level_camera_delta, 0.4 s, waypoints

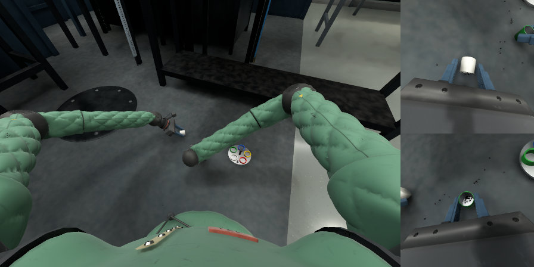R 23 803 503, 32 68 66, 90 0 -43, 31. L -122 806 631, 68 73 9, 13 0 -99, 44. Base. Head 0 52. Camera 827, 0 79 61, 100 0 0

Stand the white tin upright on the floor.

R500501500499499500517 L500500500500500500482 B500500500 E500500
